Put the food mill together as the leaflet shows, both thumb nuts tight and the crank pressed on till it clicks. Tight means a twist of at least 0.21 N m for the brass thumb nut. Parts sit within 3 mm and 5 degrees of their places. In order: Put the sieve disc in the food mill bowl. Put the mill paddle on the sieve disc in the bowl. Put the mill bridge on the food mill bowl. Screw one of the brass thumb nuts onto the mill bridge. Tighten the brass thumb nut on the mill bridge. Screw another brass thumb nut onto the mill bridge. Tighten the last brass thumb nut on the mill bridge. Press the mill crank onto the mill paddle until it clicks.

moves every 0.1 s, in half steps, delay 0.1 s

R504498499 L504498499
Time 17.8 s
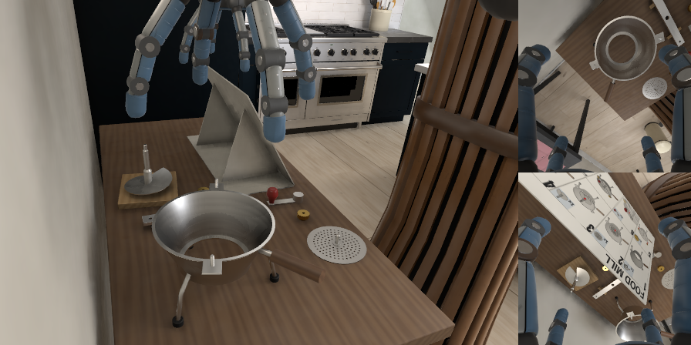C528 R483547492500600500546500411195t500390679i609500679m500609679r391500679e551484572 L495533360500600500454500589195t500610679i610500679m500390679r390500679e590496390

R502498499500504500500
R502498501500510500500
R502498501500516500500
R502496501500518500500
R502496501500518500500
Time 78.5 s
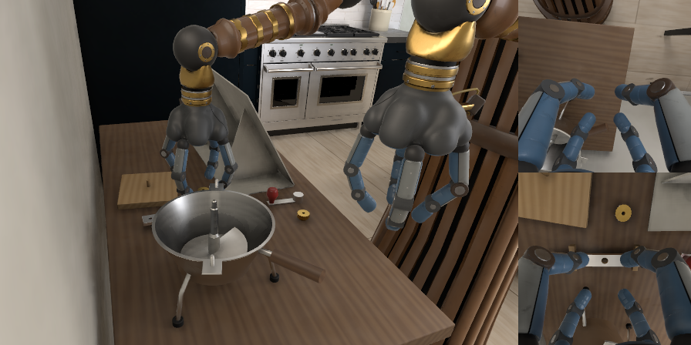C528 R474605431500600500593500464067t500456678i543500679m500543679r456500678e551502493 L556573367500600500595500470049t500535679i534500679m500466679r466500679e652507408

R502530499t500507498i489500496m500490497r510500497
R504534499t500501500i498500500m500499500r501500500
R504534501t500505499i493500498m500493498r507500498
R502534501t500499502i505500502m500503502r497500502
R500532500t500499501m500503501
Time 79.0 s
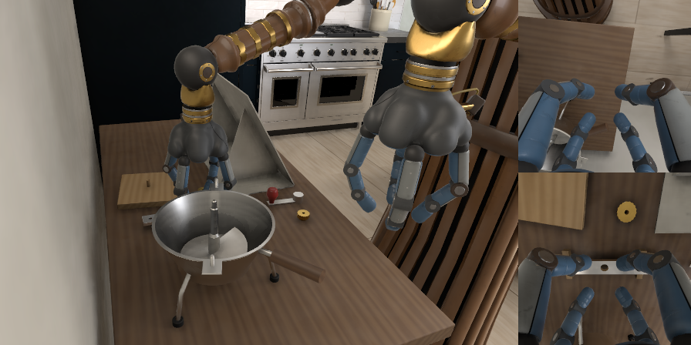C528 R475614431500600500593500464056t500461678i536500677m500537677r463500677e547500491 L556573367500600500595500470049t500535679i534500679m500466679r466500679e652507408

R501530502
R501524502
R502518501
R502510501
hold
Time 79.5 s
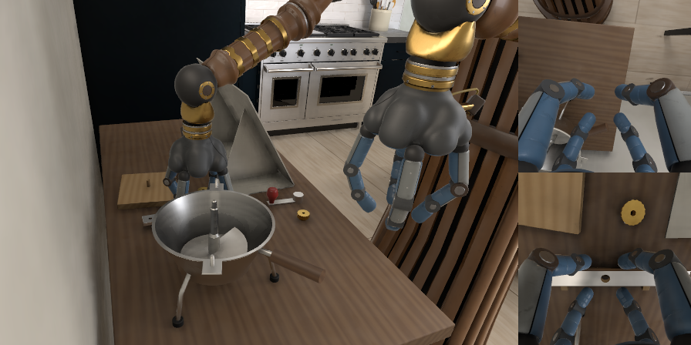C528 R475622431500600500593500464061t500460679i541500679m500541679r460500679e544499488 L556573367500600500595500470049t500535679i534500679m500466679r466500679e652507408

hold
Rt500503500i497500500m500498500r503500500
Rt500505500i495500500m500496500r505500500
Rt500505500m500496500r505500500
Rt500505500i495500500m500495500r505500500
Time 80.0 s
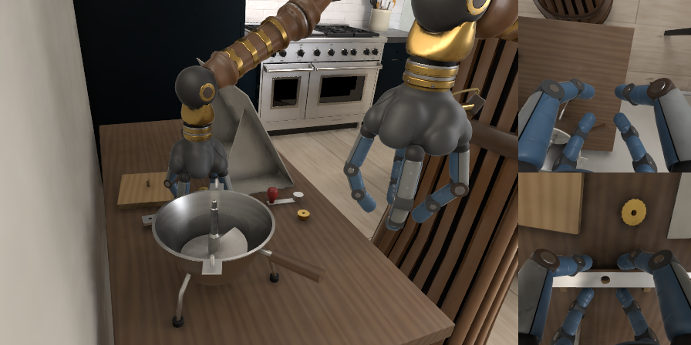C528 R475622431500600500593500464055t500463679i538500679m500538679r463500679e544499488 L556573367500600500595500470049t500535679i534500679m500466679r466500679e652507408

Rt500505500i495500500m500495500r505500500
Rt500505500i495500500m500495500r506500500
Rt500499500i495500500m500495500r506500500
Rt500498500i495500500m500495500r501500500
Rt500505498i494500498m500495498r506499497
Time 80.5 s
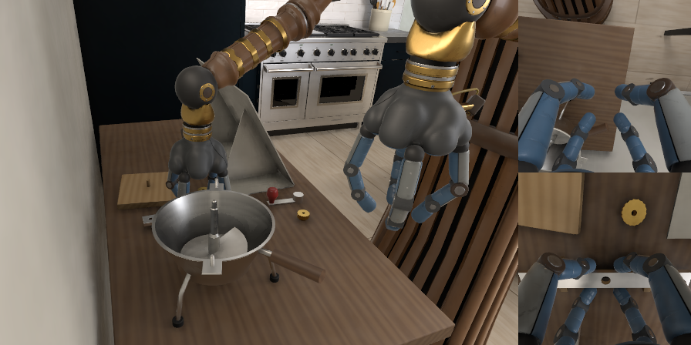C528 R475622431500600500593500464045t500467679i532500680m500532679r469501680e544499488 L556573367500600500595500470049t500535679i534500679m500466679r466500679e652507408

Rt500515494i483500491m500484492r518499491
Rt500521490i472501484m501473485r529499484
R502498501t500521489i471502483m502471483r531498482
Ri476506486m505475485r529493483
Ri480511488m508479488r524487486
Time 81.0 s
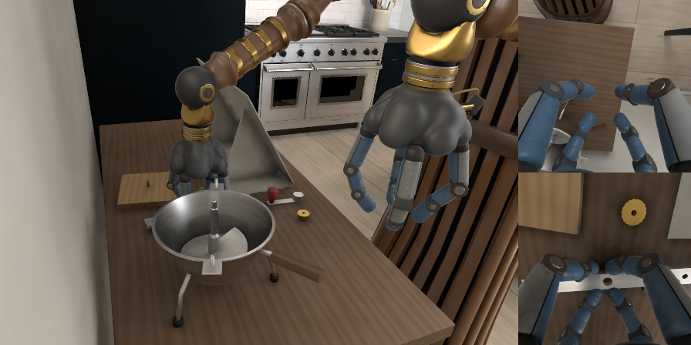C528 R475622431500600500593500464028t500474677i522492675m494522674r480510674e544499488 L556573367500600500595500470049t500535679i534500679m500466679r466500679e652507408

Ri479514488m510482490r519483489
Ri479516488r519481489
hold
Rt500518490i479517487m512482489r519479488
Ri479518487m513482489r519477488
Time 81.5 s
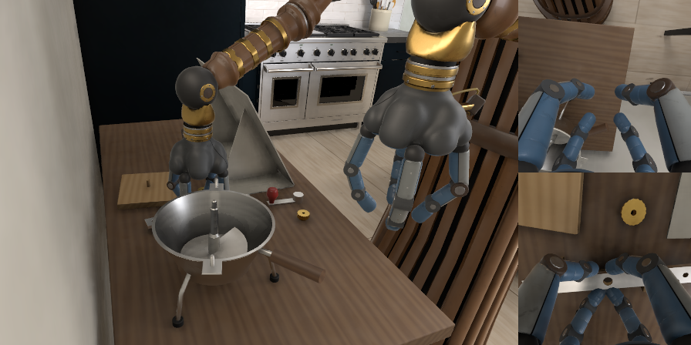C528 R475622431500600500593500464028t500474677i523493675m494522674r479510674e544499488 L556573367500600500595500470049t500535679i534500679m500466679r466500679e652507408

Ri478519487r519476488
R501492502i478520487m514482490r519475488
R501486502i478521486m515482489
R503482503i478522486
R503480503m516481489r520475487
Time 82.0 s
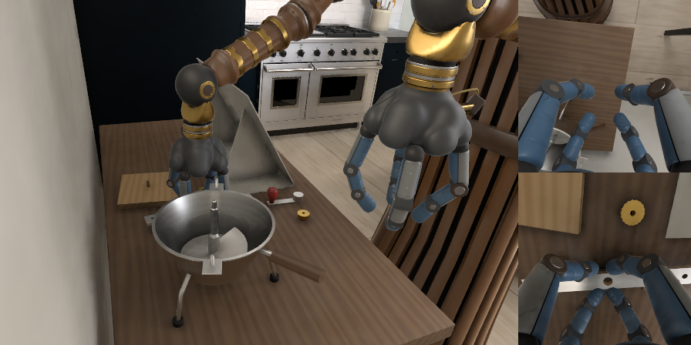C528 R475620431500600500593500464029t500474677i523494675m494523675r478509675e545500489 L556573367500600500595500470049t500535679i534500679m500466679r466500679e652507408

R502476501
R502474501m518481489
R502474501
R504476501t499519489m519481488r520475488
R501476502
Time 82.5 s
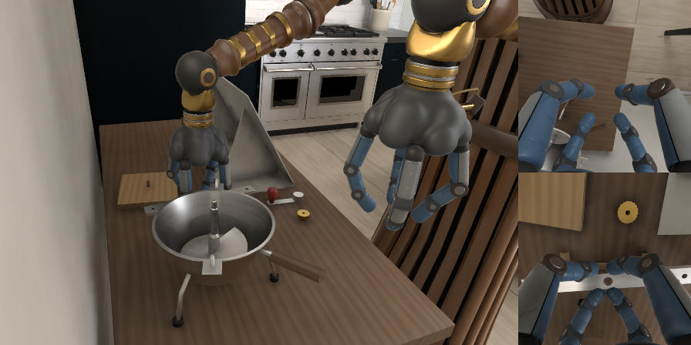C528 R475614431500600500593500464029t500474677i523494675m494523675r478509675e549501492 L556573367500600500595500470049t500535679i534500679m500466679r466500679e652507408

R501478502
R503480503t499519489m520481488r519475488
R503484503
hold
R502496501
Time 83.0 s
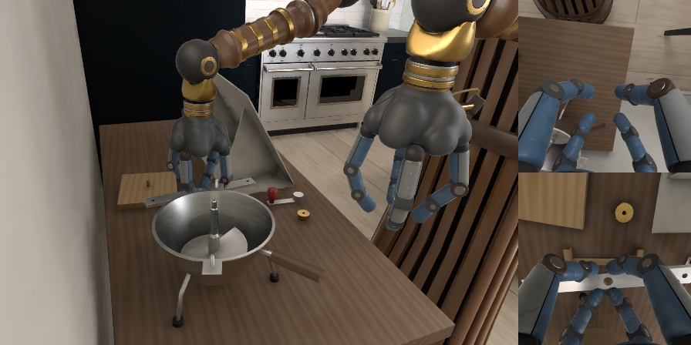C528 R475610431500600500593500464029t500474677i523494675m495523675r478509675e551502493 L556573367500600500595500470049t500535679i534500679m500466679r466500679e652507408

hold
Rt499519489i478522486m521481488
R502496501t499519489
R500490500t499519489
R500482500t499520488
R500478500t499520488
R499478502t499520488
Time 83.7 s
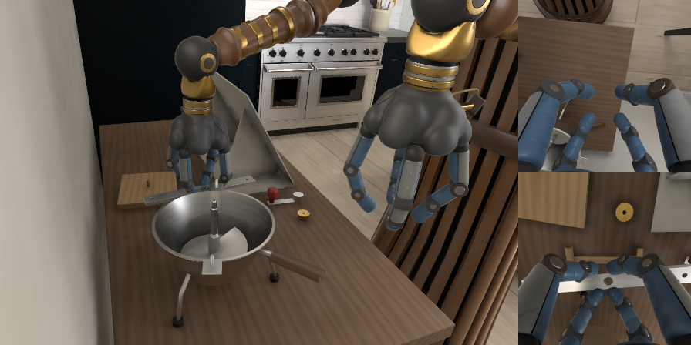C528 R475607431500600500593500464029t500474676i523494675m495523675r478509675e551502494 L556573367500600500595500470049t500535679i534500679m500466679r466500679e652507408

R499476502t499520489
R500476500t499520489
R500474500t499520488
R499470502t499520488
R501468502t499520488
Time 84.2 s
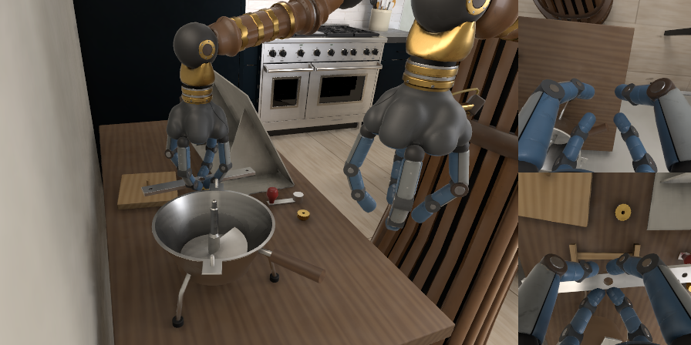C528 R474600431499600500593500464029t500474676i523494675m495523675r478509675e553503495 L556573367500600500595500470049t500535679i534500679m500466679r466500679e652507408

R504470501t499520488
R502470501t499520488
R500468500t499520488
R500466500t499520488
R502466501t498520488
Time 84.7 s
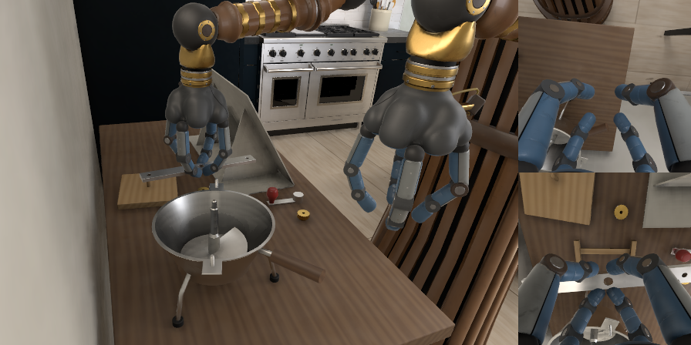C528 R474593431499600500593500464029t500474676i523494675m495523675r478509675e554503496 L556573367500600500595500470049t500535679i534500679m500466679r466500679e652507408

R504464501500504500500t498520488
R504462501500510500500t498520488
R502464501500520500500t498520488
R500466500500528500500t498520488
R501468498501532498500t498520487
